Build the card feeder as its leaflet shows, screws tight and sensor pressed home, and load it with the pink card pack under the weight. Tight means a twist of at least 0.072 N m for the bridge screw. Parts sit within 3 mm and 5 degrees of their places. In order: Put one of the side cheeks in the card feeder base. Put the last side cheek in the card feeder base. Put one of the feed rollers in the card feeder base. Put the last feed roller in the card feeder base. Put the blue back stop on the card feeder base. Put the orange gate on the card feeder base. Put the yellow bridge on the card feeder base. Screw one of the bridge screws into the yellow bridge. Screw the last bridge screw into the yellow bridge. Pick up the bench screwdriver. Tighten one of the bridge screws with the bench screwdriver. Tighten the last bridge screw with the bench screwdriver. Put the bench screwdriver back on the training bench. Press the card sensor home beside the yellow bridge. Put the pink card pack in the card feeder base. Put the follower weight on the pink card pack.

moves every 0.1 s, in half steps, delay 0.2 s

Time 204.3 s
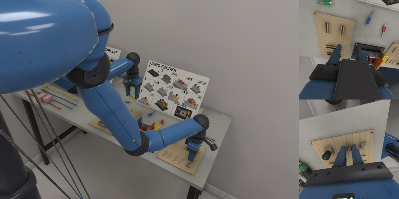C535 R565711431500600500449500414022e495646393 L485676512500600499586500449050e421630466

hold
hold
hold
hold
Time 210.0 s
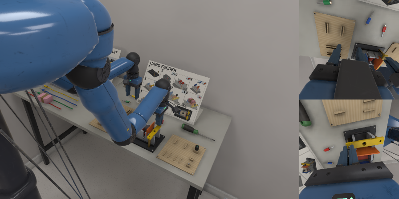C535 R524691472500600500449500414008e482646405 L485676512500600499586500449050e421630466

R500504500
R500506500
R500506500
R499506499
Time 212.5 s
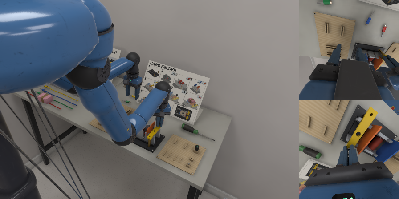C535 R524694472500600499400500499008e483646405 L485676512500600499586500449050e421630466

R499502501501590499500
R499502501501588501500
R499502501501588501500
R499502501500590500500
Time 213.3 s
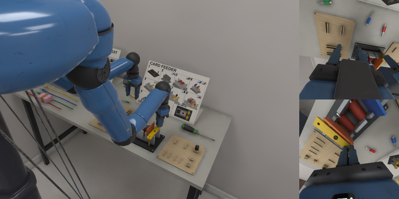C535 R524694472500600500476500597008e482646405 L485676512500600499586500449050e421630466

R497502500500588500500
R497502500500588500500
R497502500500588500500
R499502501500590500500
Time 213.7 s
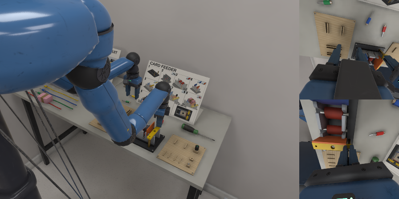C535 R524694471500600500542500591008e482646404 L485676512500600499586500449050e421630466

R499502501501590501500
R497502503503588500500
R497502503500588500500
R497502503500586500500
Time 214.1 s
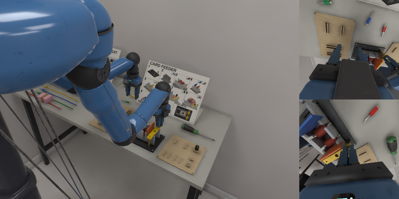C535 R524694471500600500589500545008e482646404 L485676512500600499586500449050e421630466

R497502503500570500500
R497502503500550500500
R499502501500528500500
hold
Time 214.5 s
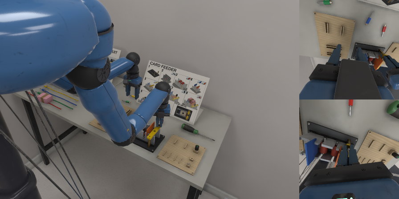C535 R524694471500600500599500489008e482646404 L485676512500600499586500449050e421630466

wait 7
R499500501
R499498501
R499496501
hold
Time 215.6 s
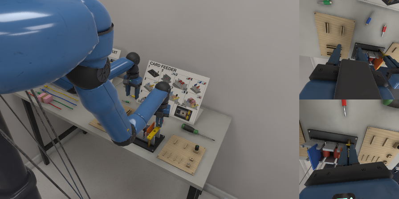C535 R524694471500600499598500481008e482646404 L485676512500600499586500449050e421630466

R499494501
hold
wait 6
R499496501503500500514
R499498501503500500506
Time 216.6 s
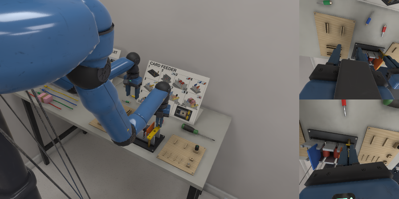C535 R524694471500600499598500482008e482646404 L485676512500600499586500449050e421630466

hold
R499498501500500500500
hold
hold
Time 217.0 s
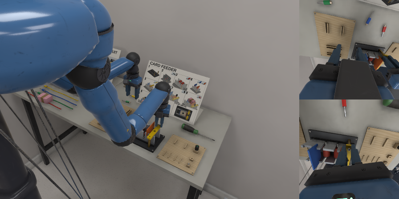C535 R524694472500600500598500482014e482646404 L485676512500600499586500449050e421629466

hold
hold
hold
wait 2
R500502500
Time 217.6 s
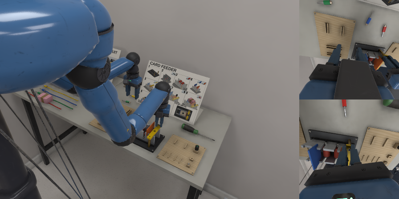C535 R524694472500600500598500481014e482646404 L485676512500600499586500449050e421630466

hold
hold
hold
R499490499
R499482499500498500506
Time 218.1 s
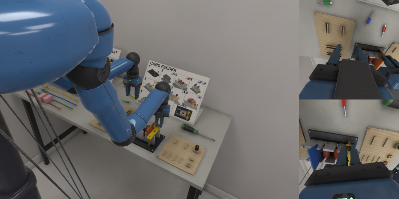C535 R524694472500600500598500481014e482646404 L485676512500600499586500449050e421630466

R501480499500496500500
R503478497500490500500
R507482493500478500500
R511488488500468500500
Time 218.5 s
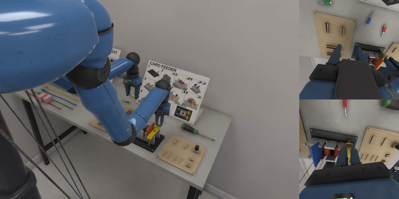C535 R524690471500600500599500485014e483646404 L485676512500600499586500449050e421630466

R512494487500464500500
R512498487500462500500
R512498487500462500500
R512498487500462500500
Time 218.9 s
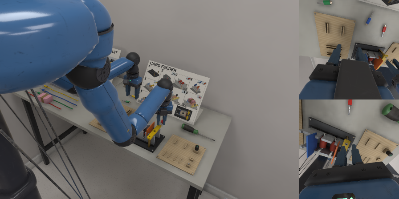C535 R526688469500600500599500512020e483647403 L485676512500600499586500449050e421630466

R512500487500462500500
R512500487499462499500
R512498487499462499500
R512498487500464500500
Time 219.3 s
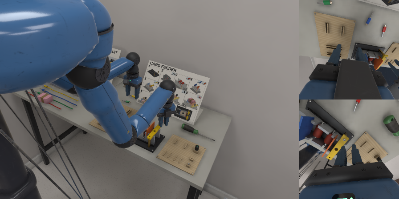C535 R529688466500600500592500540020e484647402 L485676512500600499586500449050e421630466

R512500487500464500500
R512500487500462500500
R512498487500462500500
R512500487500462500500
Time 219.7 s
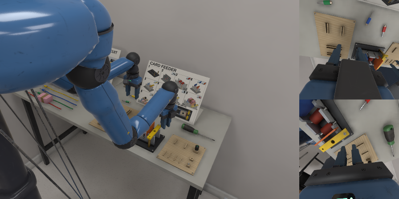C535 R532688463500600500576500565020e484647401 L485676512500600499586500449050e421630466

R511500485500462500500
R511502485500464500500
R511502485500464500500
R509502484500462500500
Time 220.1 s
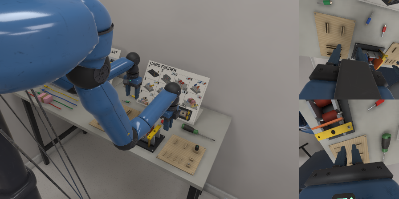C535 R535688460500600500555500584020e485647400 L485676512500600499586500449050e421630466

R509502484500462500500
R509502484500462500500
R509502484499462499500
R509502484499464499500
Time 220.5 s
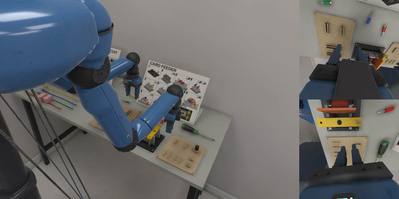C535 R537689456500600501528500596020e485648398 L485676512500600499586500449050e421630466

R512502484500464500500
R512502484500462500500
R511502485500462500500
R509502484500462500500
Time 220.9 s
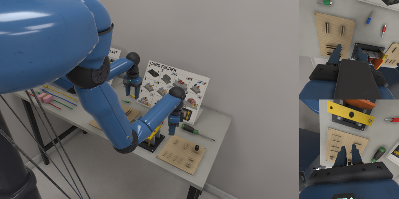C535 R539690453500600500500500600020e485648397 L485676512500600499586500449050e421630466

R509502484500462500500
R509502484500464500500
R509502484500464500500
R510504482500462500500
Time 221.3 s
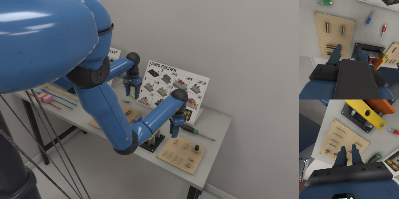C535 R541690449500600500471500596020e485648395 L485676512500600499586500449050e421630466

R510502482500462500500
R509502484499462499500
R511502485499462499500
R509502484500464500500
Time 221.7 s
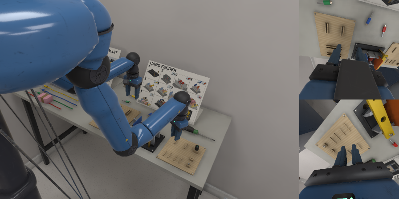C535 R544691446500600500445500583020e485649394 L485676512500600499586500449050e421630466

R509502484500464500500
R510502482500462500500
R510502482500462500500
R509502484500462500500
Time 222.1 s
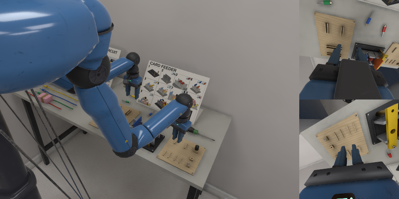C535 R546692442500600500423500564020e485649392 L485676512500600499586500449050e421630466

R509504484500462500500
R509506484500464500500
R509506484500464500500
R509506484500462500500
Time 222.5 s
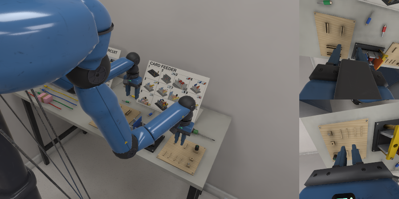C535 R548693439500600500408500540020e485649391 L485676512500600499586500449050e421630466

R509506484499462499500
R509506484499462499500
R512504484500462500500
R512504484500464500500
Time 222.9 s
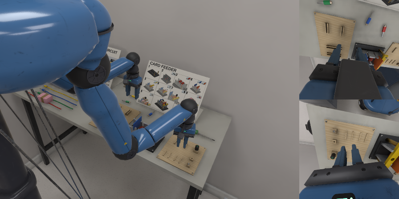C535 R550694435500600500401500511020e486649390 L485676512500600499586500449050e421630466

R511504485500464500500
R509506484500462500500
R509506484500462500500
R509506484500462500500
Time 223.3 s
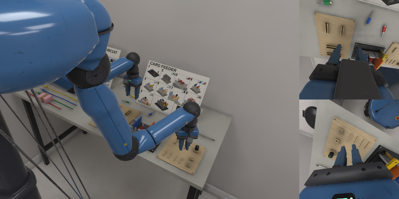C535 R553695432500600500401500483020e486649389 L485676512500600499586500449050e421630466

R509506484500462500500
R509506484500462500500
R509506484500464500500
R511506485500464500500
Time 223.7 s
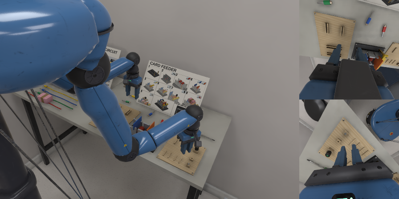C535 R555697428500600500411500455020e487649388 L485676512500600499586500449050e421630466

R511506485501462499500
R509504484501462499500
R508506483499462499500
R510508482499464499500
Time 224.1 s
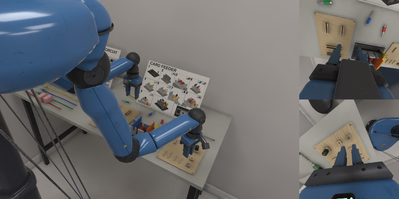C535 R557698425500600501427500432020e487649387 L485676512500600499586500449050e421630466

R511514485500466500500
R508520491500470500500
R504530496500482500500
R500538497
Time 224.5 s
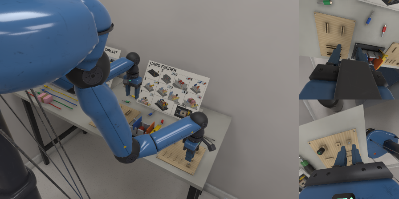C535 R559701422500600500447500415020e488649387 L485676512500600499586500449050e421630466

R499530499
R500518500
hold
hold
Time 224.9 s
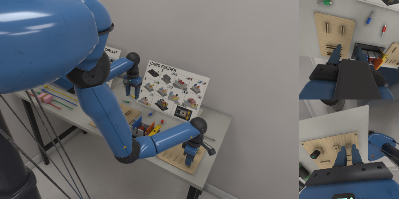C535 R559708422500600500449500414020e487649387 L485676512500600499586500449050e421630466

hold
R499500499
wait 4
R500502500
R500504500
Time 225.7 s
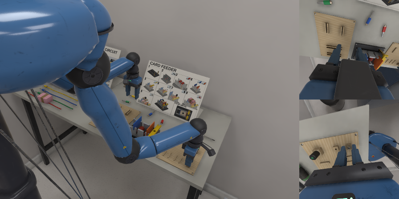C535 R559708422500600500449500414020e487649387 L485676512500600499586500449050e421630466

R500508500
R500510500
R500508500
R500504500
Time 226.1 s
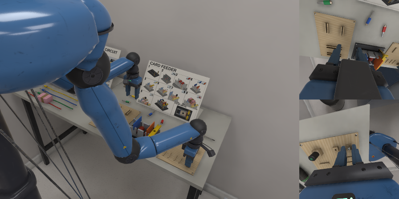C535 R559710422500600500449500414020e487649387 L485676512500600499586500449050e421630466

R500502500
hold
hold
R499500499500500500480
hold
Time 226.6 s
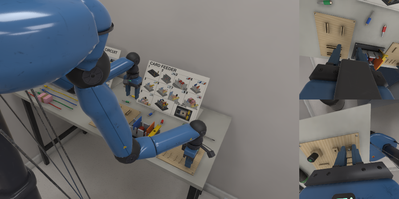C535 R559711422500600500449500414020e487649387 L485676512500600499586500449050e421630466

hold
hold
hold
hold
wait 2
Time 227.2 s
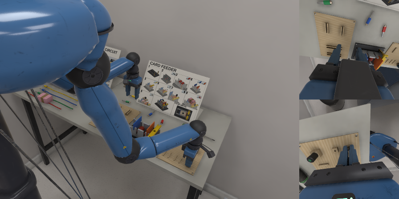C535 R559711422500600500449500414008e487649387 L485676512500600499586500449050e421630466

R500492500
R500484500
R500472500
R499460501
R492454503
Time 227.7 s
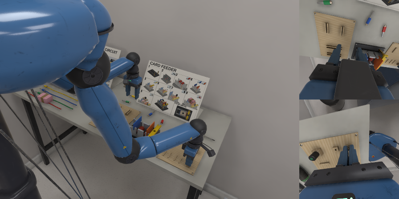C535 R559707422500600500449500414008e487649387 L485676512500600499586500449050e421630466

R481454509
R466464520
R452476529
R444482533
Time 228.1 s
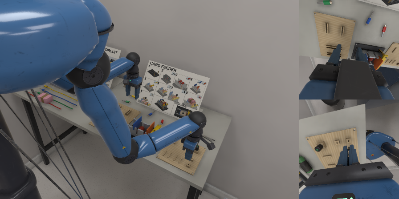C535 R555698424500600500449500414008e485650387 L485676512500600499586500449050e421630466

R444482533
R444482533
R445480534
R445480531
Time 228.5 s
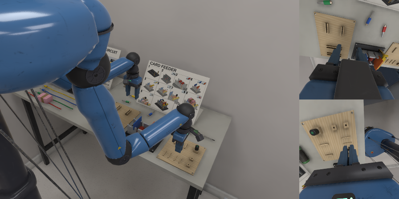C535 R543694432501600500449500414008e479651386 L485676512500600499586500449050e421629466

R445482531
R445482531
R445482531
R445486531
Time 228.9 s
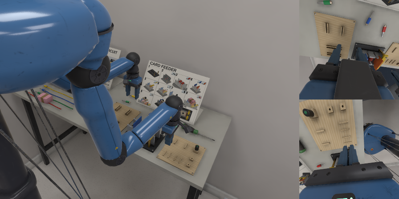C535 R531690439500600500449500414008e475652385 L485676512500600499586500449050e421629466

R444492533
R444496533
R446500532
R456504528
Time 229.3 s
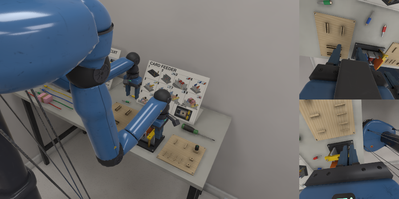C535 R518688446500600500449500414008e472652385 L485676512500600499586500449050e421630466

R468510520
R483512509
R494510503
R500506500
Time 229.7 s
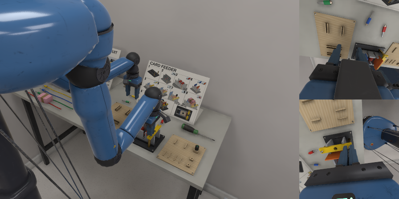C535 R511690450500600500449500414008e470652385 L485676512500600499586500449050e421630466

hold
R500500500
hold
hold
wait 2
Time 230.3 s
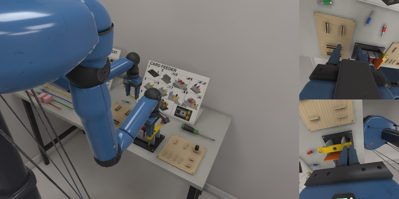C535 R511690450500600500449500414008e470652385 L485676512500600499586500449050e421630466

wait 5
R500502500
hold
R499504499
R499504499
R500506500
R500506500
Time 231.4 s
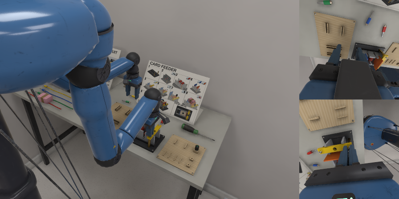C535 R511691450500600500449500414008e470652384 L485676512500600499586500449050e421630466

R500504500
R500504500
R499506499
R499506499
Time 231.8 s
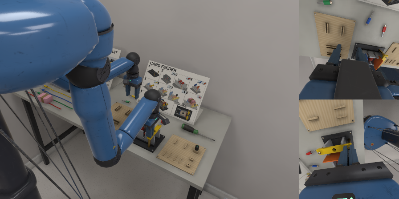C535 R511692450500600500449500414008e470652384 L485676512500600499586500449050e421630466

R499504499
R501502499
hold
R499500499
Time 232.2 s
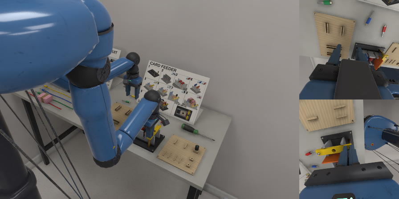C535 R511694450500600500449500414008e470652384 L485676512500600499586500449050e421630466

hold
hold
R500500500500518500500
R500502500500540500500
R500502500500562500500
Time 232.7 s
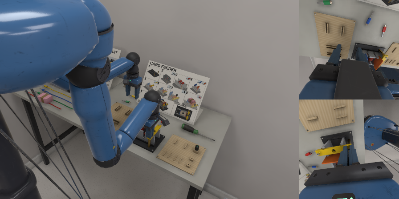C535 R511694450500600500448500415008e470652384 L485676512500600499586500449050e421630466

R499500499500580500500
R499502499500588500500
R499502499500588500500
R499500499500588500500
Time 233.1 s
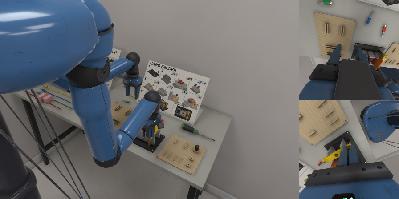C535 R511694450500600500413500451008e470652384 L485676512500600499586500449050e421629466

R499502499500588500500
R499502499500586500500
R499502499500586500500
R499502499499588501500
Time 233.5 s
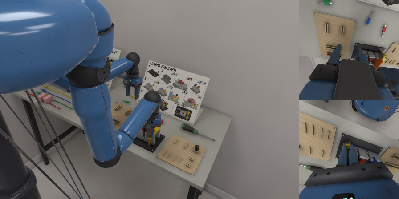C535 R511694450500600500401500516008e470652384 L485676512500600499586500449050e421630466

R499502499499588501500
R499502499500588500500
R499502499500588500500
R499500499500588500500
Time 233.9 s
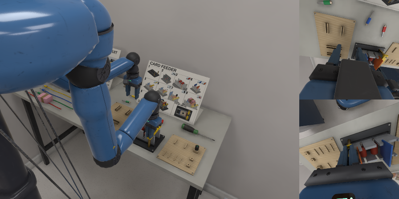C535 R511694450500600500433500574008e470652384 L485676512500600499586500449050e421630466

R499500499500588500500
R499500499500588500500
R499502499500588500500
R499502499500588500500
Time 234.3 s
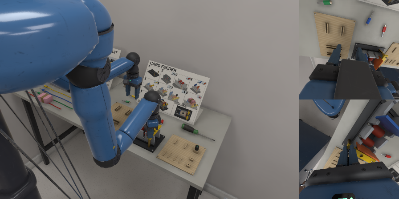C535 R511694450500600500494500600008e470652384 L485676512500600499586500449050e421630466

R499502499501588501500
R499502499501588501500
R499502499500588500500
R499502499500588500500
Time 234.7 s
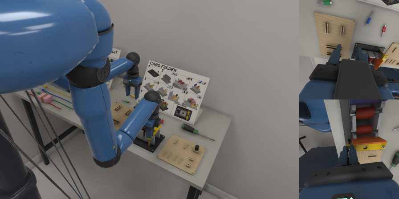C535 R511694450500600500557500582008e470652384 L485676512500600499586500449050e421630466

R499502499500588500500
R499500499500588500500
R499500499500584500500
R499500499500568500500
